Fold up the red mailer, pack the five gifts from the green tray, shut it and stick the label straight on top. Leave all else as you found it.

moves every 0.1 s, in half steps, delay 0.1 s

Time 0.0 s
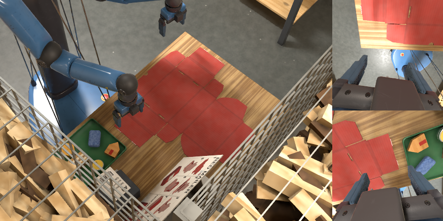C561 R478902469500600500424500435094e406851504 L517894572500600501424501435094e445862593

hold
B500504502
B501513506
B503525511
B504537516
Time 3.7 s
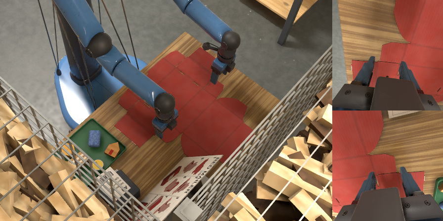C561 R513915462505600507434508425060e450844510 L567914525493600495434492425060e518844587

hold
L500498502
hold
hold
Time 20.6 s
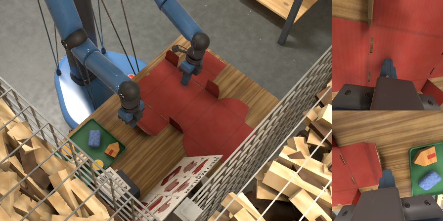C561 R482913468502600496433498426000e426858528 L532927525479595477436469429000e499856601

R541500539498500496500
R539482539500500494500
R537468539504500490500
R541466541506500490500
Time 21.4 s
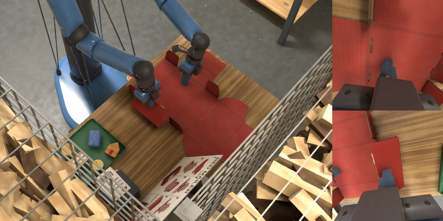C561 R499906487511599499434507425000e428859533 L532927525479595477437469429000e499857602

R547526549514500498500
R543536543514500500500
R537536537514500502500
R537506537512500500500
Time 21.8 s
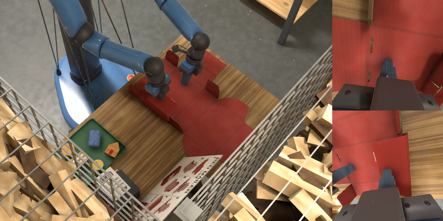C561 R509911499512599508435514426000e433858533 L532927525479595477437469429000e499857602

R541472539510500496500
R541458537
R535460533
R521476521
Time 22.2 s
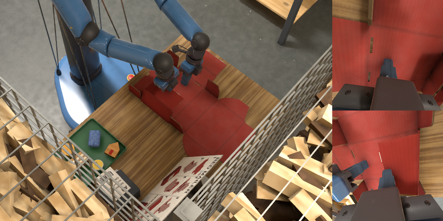C561 R517907507513598515435520427000e438856532 L532927525479595477437469429000e499857602

hold
hold
hold
hold
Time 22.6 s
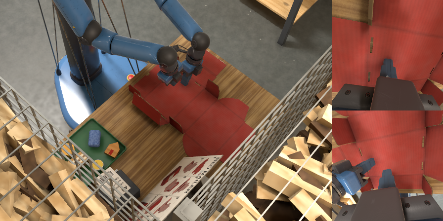C561 R520904510513598515435520427000e439856533 L532927525479595477437469429000e499857602

hold
R504502496
hold
R502502496
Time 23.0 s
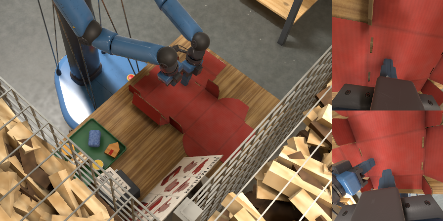C561 R520904510513598515435520427000e440856533 L532927525479595477437469429000e499857602

hold
hold
R502524496 L477488523502508496500
R502544494 L455466547502520490500
R498548494500498500500 L439466556503544480500
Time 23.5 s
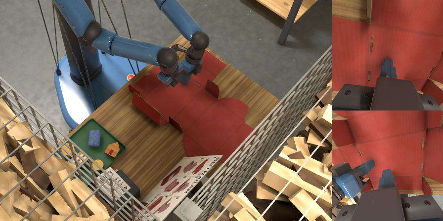C561 R520906509513598515435520427000e440856532 L530926526480596478435470430000e497858604

R498546498498498500500 L428478560501564474500
R500546502494500502500 L430486562501574474500
R504546506492500506500 L438492560503578476500
R504548504492500508500 L449498557505578480500
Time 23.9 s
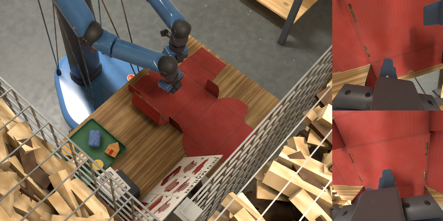C561 R520917509512598514435518426000e440855532 L516920539489598486408485465000e485861618

R502548502494500506500 L455500555504578482500
R502538502496500504500 L461500553504578482500
R500528502 L469502551504578482500
R498522502 L499506556506576484500
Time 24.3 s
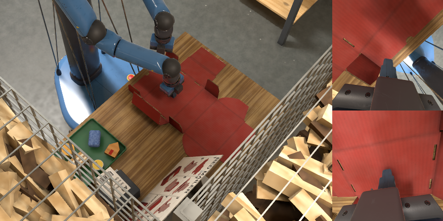C561 R521927509507599509435512425000e443854533 L506920552499600493403500523000e479862630

R498522500 L529512557506568486500
R498524500 L529510535504542492500
hold
hold
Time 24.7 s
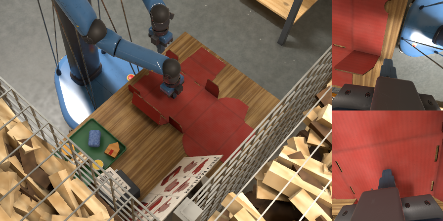C561 R521928509508599508435512425000e444854532 L508921563506600496425507565000e476861638

L502502496
hold
hold
L504502498
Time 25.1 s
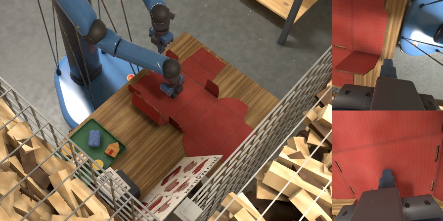C561 R521928509508599509435512425000e444854532 L508921563506600496425507566000e476861638

L506502496
L506502496
hold
hold
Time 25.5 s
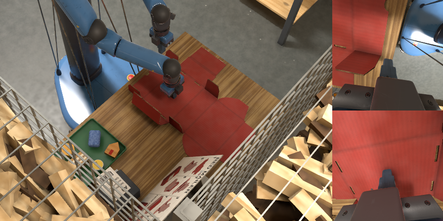C561 R521928509508599509435511425000e444854532 L509922563506600496425507566000e476861638

L510498488
L521492481
L525478479
L525466481
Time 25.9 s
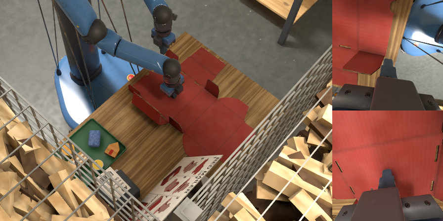C561 R521928509508599509435511425000e444854532 L511920561506600496425507566000e477861636

L527460479
L531462475
L533468467
L537472461
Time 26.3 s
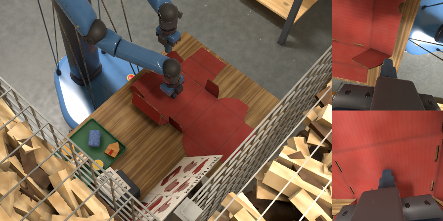C561 R521928509508599508435511425000e444854532 L516912557506600496425507566000e479862630

L543482459
L547490457
L547500459
L547508459
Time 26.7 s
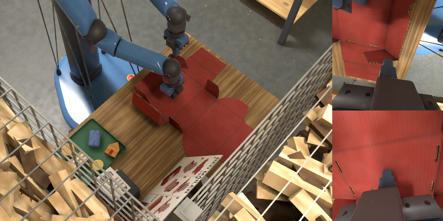C561 R521928509508599508435512425000e444854532 L524908549506600496425507566000e484862621

L545518463
L543518463500500500540
L545492461500500500540
L549466457498500498540
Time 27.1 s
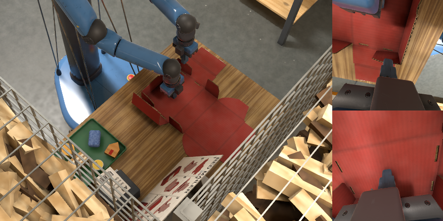C561 R521928509508599509435512425000e444854532 L533910542505600496425506566000e490860612

L551468455498500498540
L551486453498500500540
L555496445498500500540
L562500440500500498540
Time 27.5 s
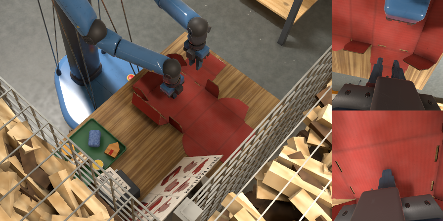C561 R521928509508599509435511425000e444854532 L544904532506600495425508566032e497857601

L568506434500500498540
L568514434498500498540
L557534445
L543556461498500498500
